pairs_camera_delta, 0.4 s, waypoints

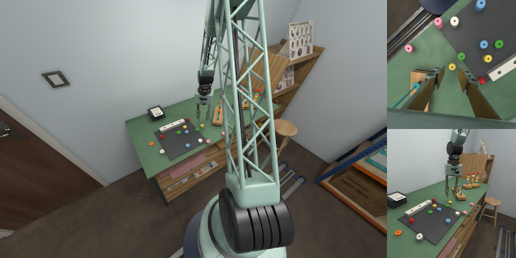R 75 -83 1035, 1 70 72, -98 -15 16, 46. Camera 785, 0 -69 -72

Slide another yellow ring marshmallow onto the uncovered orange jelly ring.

position x=-2 y=+46 z=+50 rotation rx=+0.3 ry=-0.4 rz=+0.3
